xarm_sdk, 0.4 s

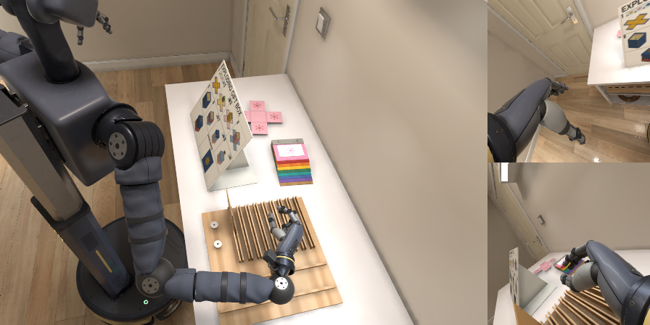R 291 -520 168, 40 86 -30, 90 -32 30, 16, tips 15 32 124, 23 62 126, 6 62 125, -10 40 66, -21 39 59. L 317 374 342, 0 0 -100, -100 0 0, 96, tips 15 12 123, 21 -106 124, 4 -106 125, -13 -107 122, -28 -104 102. Base. Camera -168 -729 1002, 50 38 -78, 66 -75 6
right.set_servo_cartesian([291.2, -520.0, 168.4, 134.8, -65.0, 112.9])
right.set_gripper_position(139)
right.move_thumb(15.4, 31.8, 124.1)
right.move_index(23.5, 62.4, 125.6)
right.move_middle(6.2, 62.4, 125.5)
right.move_ring(-9.8, 39.9, 66.2)
right.move_little(-21.5, 39.4, 59.3)
left.set_servo_cartesian([317.0, 373.8, 342.4, 180.0, 0.0, -90.0])
left.set_gripper_position(850)
left.move_thumb(15.0, 12.0, 123.1)
left.move_index(21.1, -105.6, 124.2)
left.move_middle(4.0, -106.2, 125.3)
left.move_ring(-12.6, -106.9, 121.5)
left.move_little(-28.1, -104.4, 102.2)
base.move(0.0, 0.0, 0.0)

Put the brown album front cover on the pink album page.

right.set_servo_cartesian([220.1, -491.4, 159.0, 116.4, -77.4, 122.6])
right.set_gripper_position(141)
right.move_thumb(15.4, 31.5, 124.1)
right.move_middle(6.2, 62.6, 125.6)
right.move_ring(-9.9, 39.9, 66.4)
right.move_little(-21.4, 39.4, 58.9)
left.set_servo_cartesian([316.8, 374.1, 342.2, 180.0, 0.0, -90.0])
base.move(0.1, -0.2, 0.0)
